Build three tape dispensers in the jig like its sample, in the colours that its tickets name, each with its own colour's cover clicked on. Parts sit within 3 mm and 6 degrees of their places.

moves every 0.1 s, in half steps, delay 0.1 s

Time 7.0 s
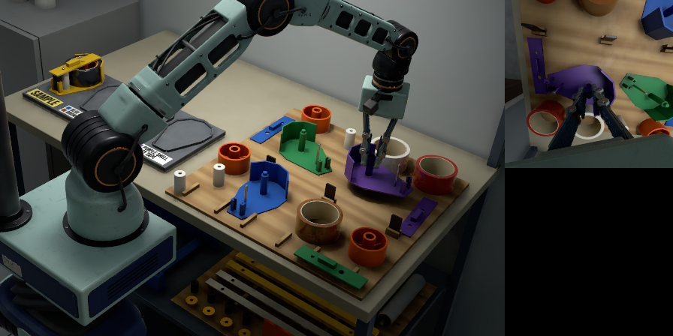C535 R581713580500600500404500528015e510615539

R424424534498532501500
R398448545498542501500
R387472549498548501500
R385488549499550502500
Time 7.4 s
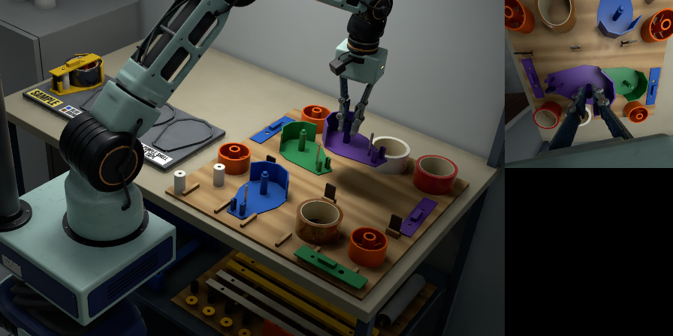C535 R564699588501600500414501551015e497603539

R384494552499552502500
R385496549498552501500
R383498550500552500500
R381496550500552500500
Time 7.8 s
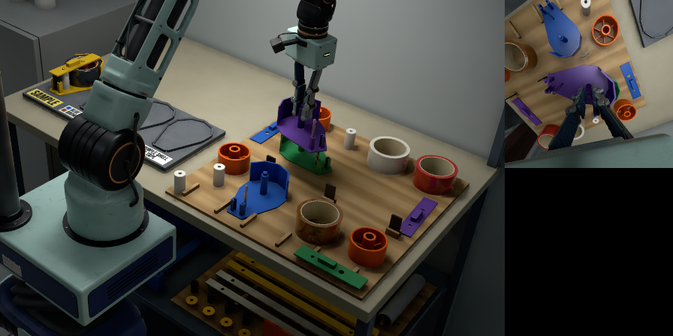C535 R539698599501600500440500580015e482596542

R384496552501552502500
R386496551499550502500
R387498549498550501500
R387498549500550500500
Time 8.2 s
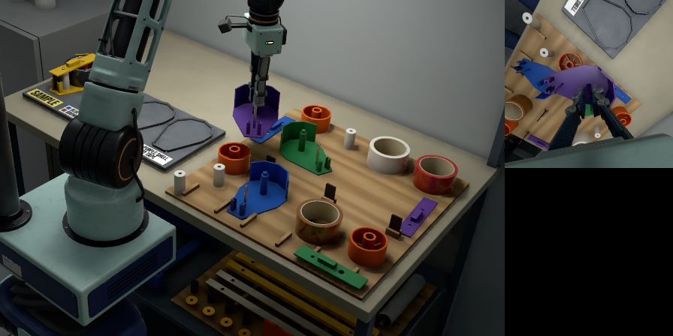C535 R514697610500600500475500597015e469592544

R391500547500548500500
R398506543501546502500
R404516542501542502500
R417532536500538500500
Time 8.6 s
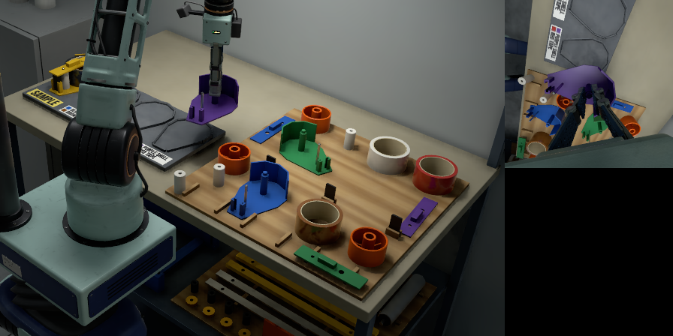C535 R490698620500600500510500600015e458592547

R431550530500532500500
R459568518501518502500
R485576506502506501500
R498564501
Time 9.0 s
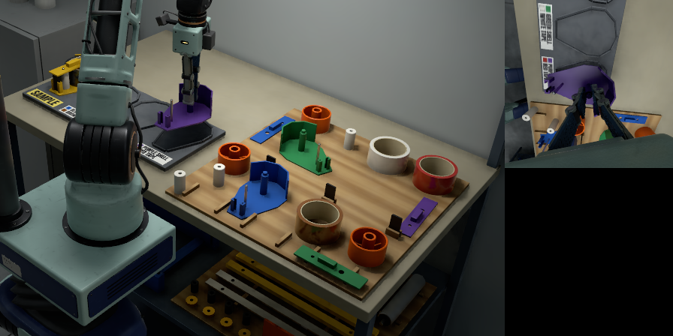C535 R478710626500600499528501596015e452596554

R500542500
R500520500500500500500
hold
hold
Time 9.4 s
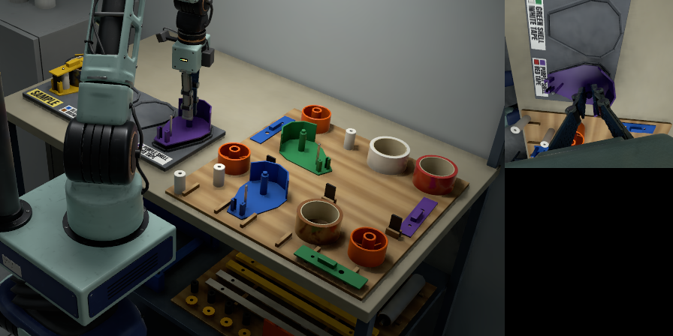C535 R478718626500600500529500596015e452599558

hold
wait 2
R501504502
R502510506
R502518506
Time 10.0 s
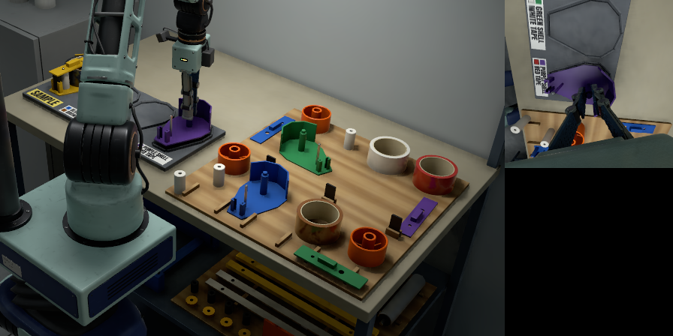C535 R478718626500600500529500596015e453599558

R501520502
R500512500
hold
hold
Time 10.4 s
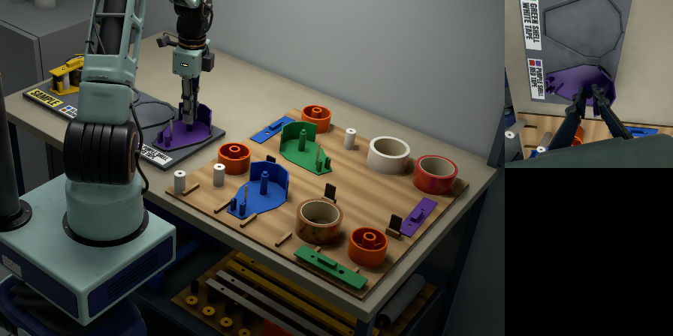C535 R478722627500600500529500596015e453601560

R502502499500500500517
hold
R500500500
hold
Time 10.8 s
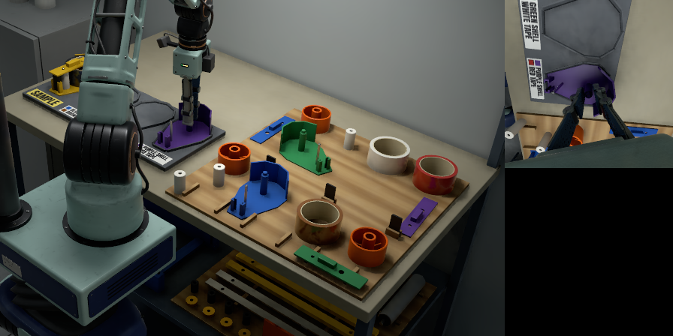C535 R478722627500600500529500596027e453601560

hold
hold
R500486500
R502466499
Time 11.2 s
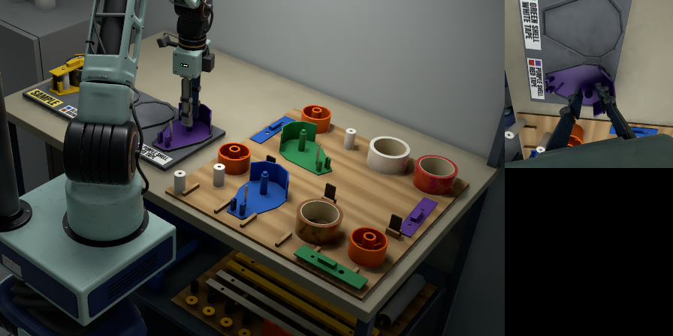C535 R478722627500600500529500596032e453601560

R513440496500494500500
R531424493500484500506
R567434487500466500500
R601456482500450500504
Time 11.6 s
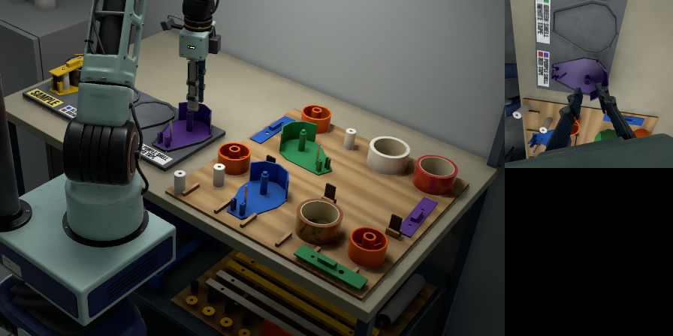C535 R483708626500600501520499598036e454597555

R621478478499440502500
R624492475498438501500
R620502477500438500500
R622506476502438499504
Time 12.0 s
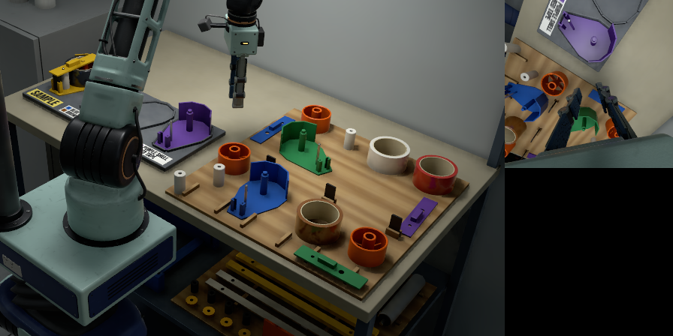C535 R508704621500600500476500597037e466597552

R626508475502438499500
R620512477502438499500
R609520480502444499500
R595526482500452500500
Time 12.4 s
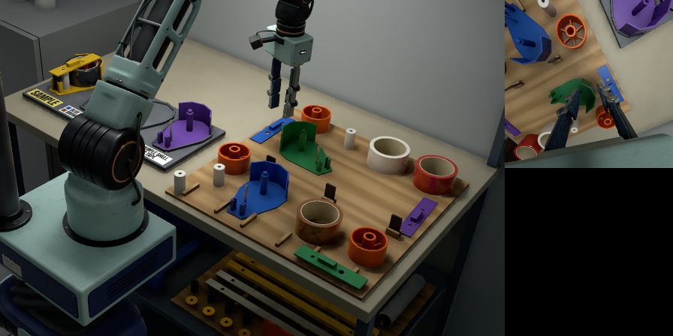C535 R535706615500600500435500576041e482602552

R561530489499468498500
R530526496501484498500
R508514500501494498504
hold
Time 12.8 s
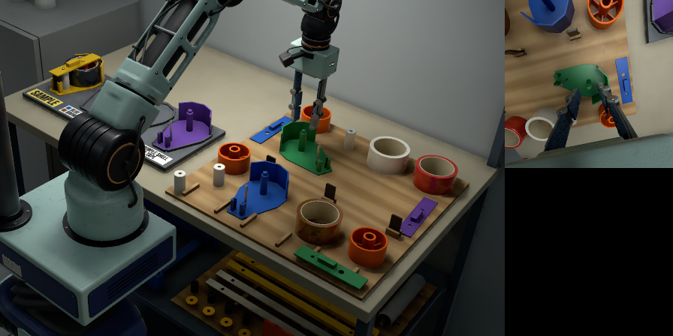C535 R546712613500600500421500561041e492609552

R500500500
R500500500500502500497
hold
R500500500500500500500
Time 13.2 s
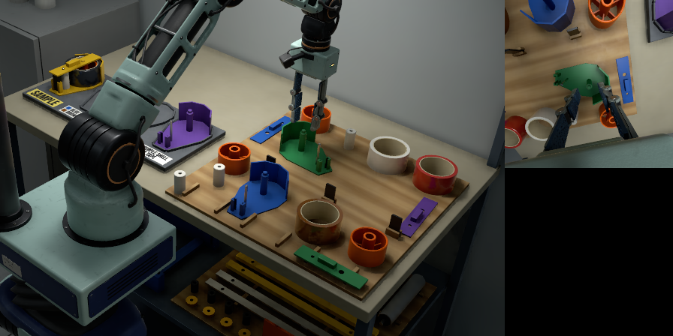C535 R546712613500600500421500562042e492609552

hold
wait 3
R500512500
R500524500
R500540500
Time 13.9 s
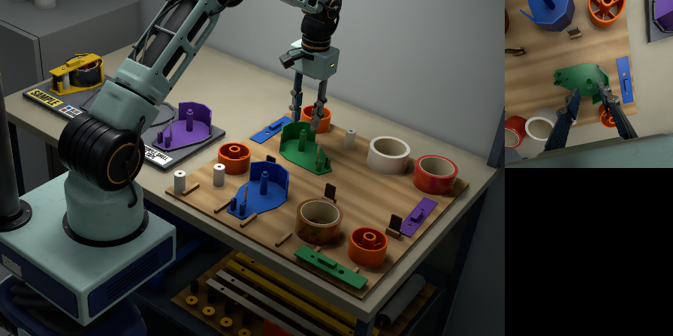C535 R546713613500600500421500561042e492610553

R500548500
R500546500
R500530500
R500514500
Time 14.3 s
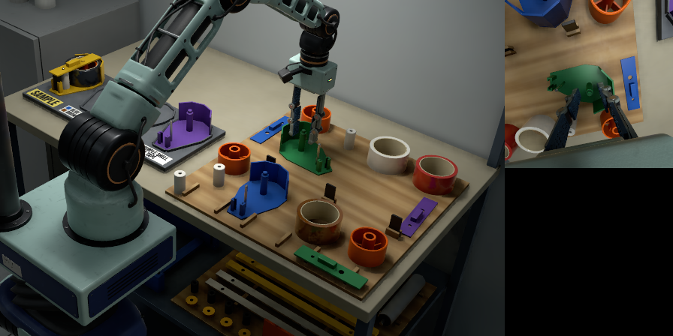C535 R547722613500600500421500561042e494613555

hold
hold
R500500500500500500460
hold
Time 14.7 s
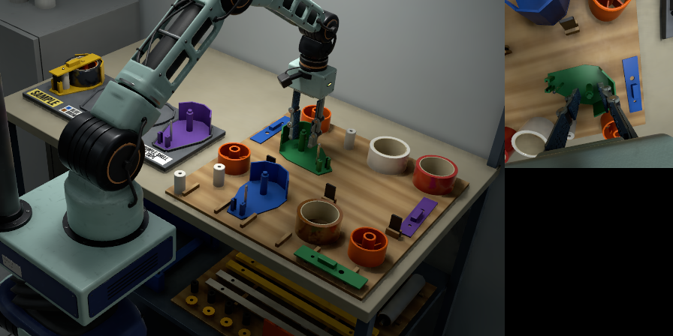C535 R547724613500600500421500561042e494614555

hold
hold
hold
hold
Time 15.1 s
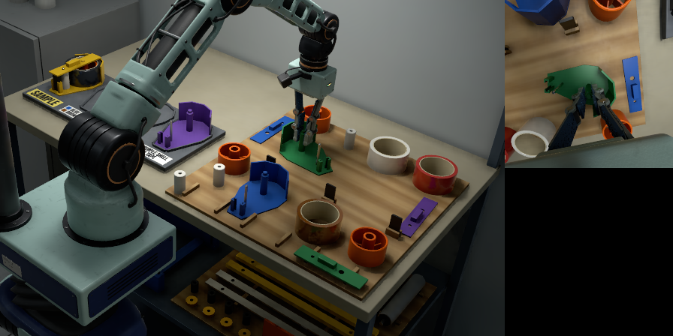C535 R547724613500600500421500561015e494614555

hold
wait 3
R500484500
R500466500
R500434500
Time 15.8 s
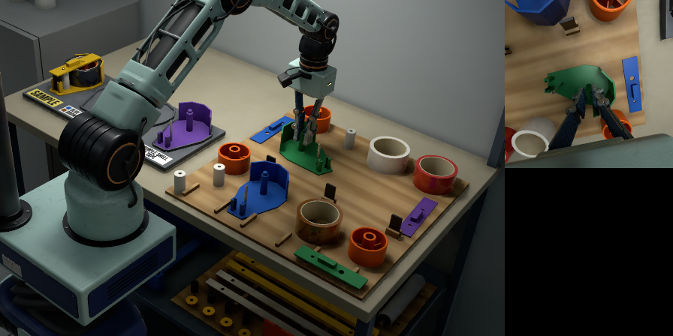C535 R547723613500600500421500561015e494613555

R492412502500502500500
R460406513500514500500
R424422526498528501500
R398450537498536501500
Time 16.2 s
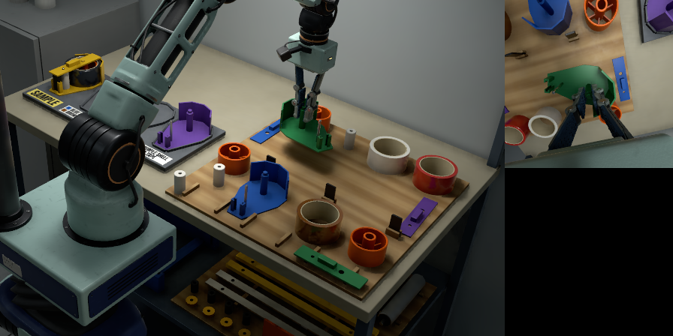C535 R543706614500600501424500565015e489606551

R385472541498540501500
R382488539498542501500
R379492542500544500500
R381496542500544500500
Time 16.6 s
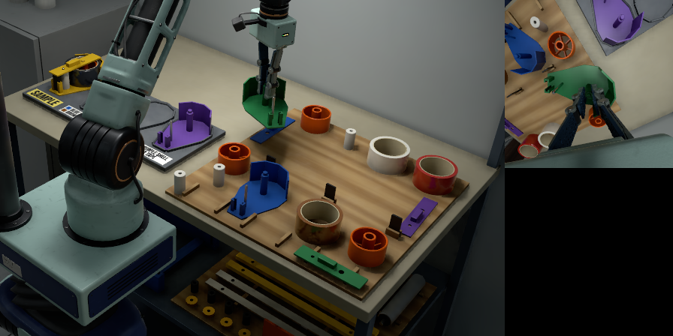C535 R519698622500600500446500584015e475600553

R380496540501544502500
R380498540499544502500
R381496542498544501500
R383498541500542500500
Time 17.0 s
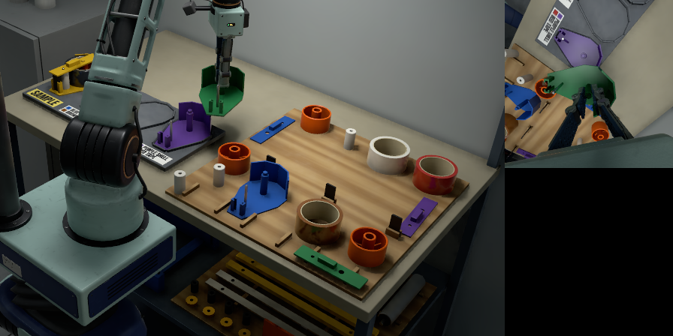C535 R493697632500600500477500597015e462598555

R388500538500540500500
R398504535500538500500
R402514534501536502500
R413532531501532502500
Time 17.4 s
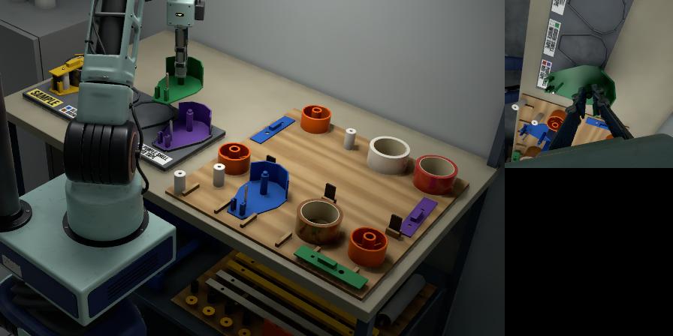C535 R469697640500600500507500600015e451600560

R428550524500526500500
R456568514502516499500
R483576507
R498564501
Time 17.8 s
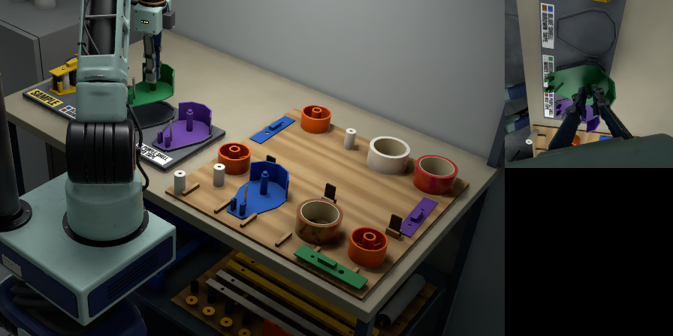C535 R453708646500600500526500596015e443606565

R502542499
R501518498500500500500
hold
R500500500
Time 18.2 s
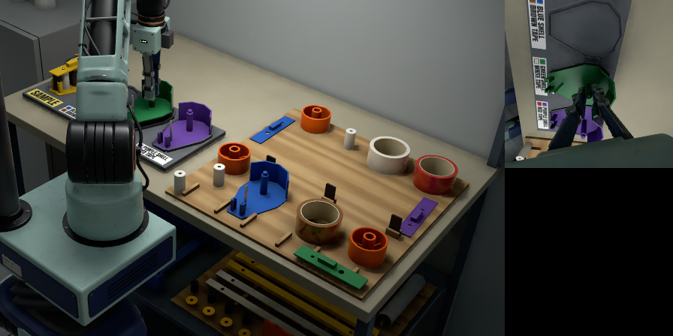C535 R453718646500600500527500596015e443609568

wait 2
R501504502
R502508501
R502512501500502500500
R500514500
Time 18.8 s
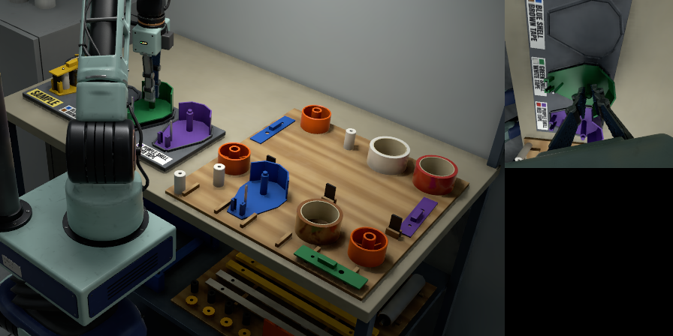C535 R453719646500600500527500596015e443610568

R500514500
R500514500
R502510499
hold
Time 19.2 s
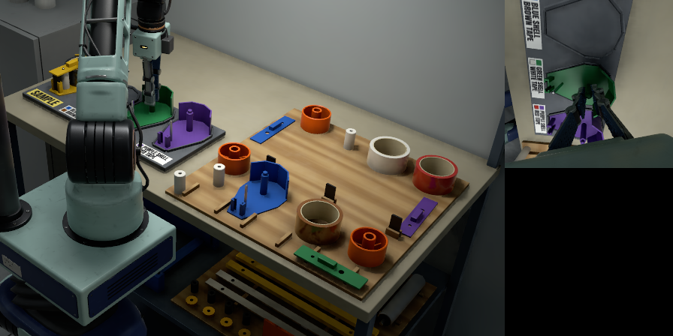C535 R453722646500600500527500596015e443611569

hold
R502502499500500500517
hold
hold
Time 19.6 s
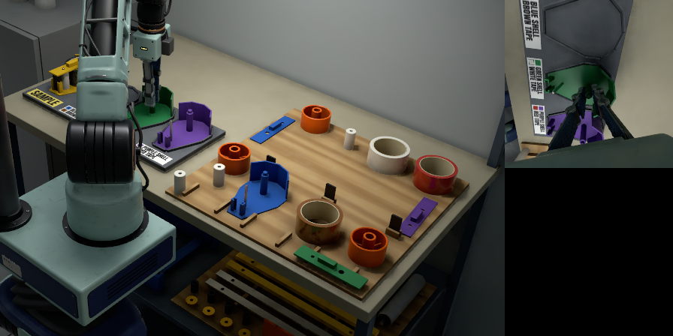C535 R453722646500600501527499596018e443611569

R498500501
hold
hold
hold
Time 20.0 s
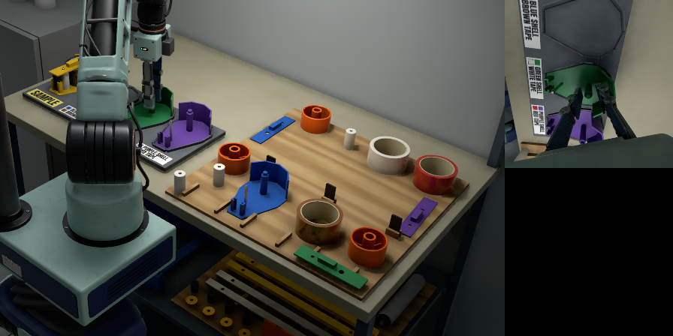C535 R453722646500600501527500596032e443611569

R500486500
R502468499
R507442494500496500500
R515424481500492500505
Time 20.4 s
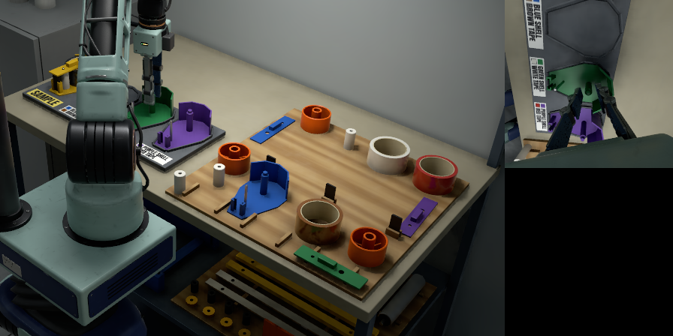C535 R454718646500600501527500596032e443610568

R539430456500482500500
R563448430500470500500
R576470416500464500500
R578486409498462501500
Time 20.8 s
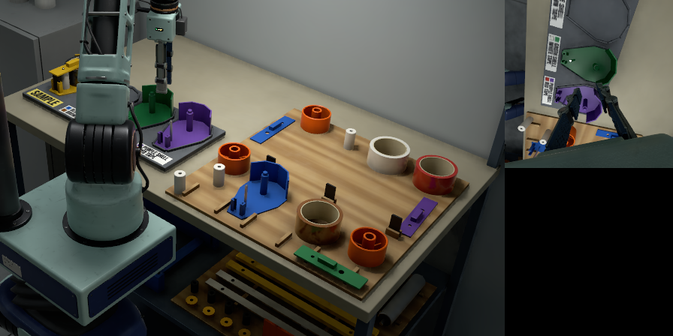C535 R464704635500600501510499599037e447599558

R578498409498460501500
R581502411498460501500
R581502411498462499500
R579502411498462499505
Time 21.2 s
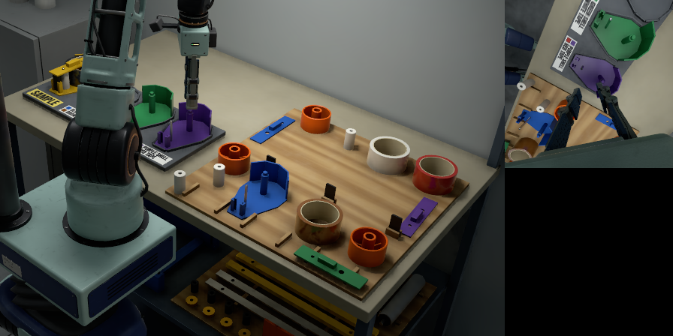C535 R481704615499600501481499598037e455590545

R578504409500460500500
R580504409500460500500
R579502411498462499500
R579502411498462499500
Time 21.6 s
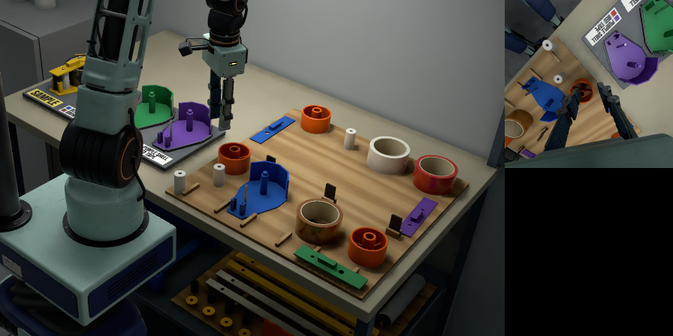C535 R498705595499600501453499588042e461585533

R581506411498460501500
R581510411500460500500
R571518422499466498500
R558524434499470498500
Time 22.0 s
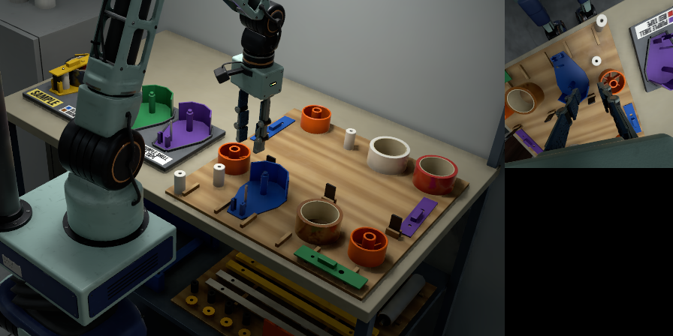C535 R515706575499600501430499571042e467583526

R538526458498480499500e517506508
R519524478498490499500
R504516493
hold
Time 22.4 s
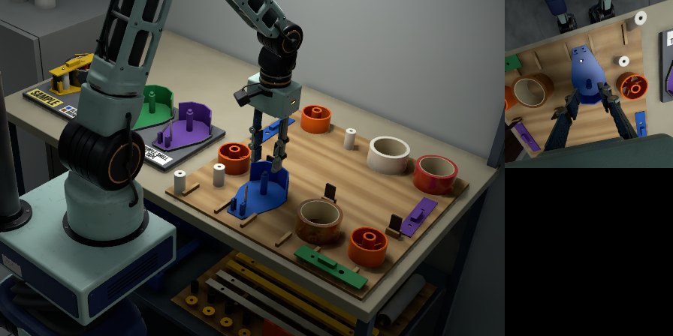C535 R522712567500600500421500562042e471584526

hold
hold
hold
hold
R501510502
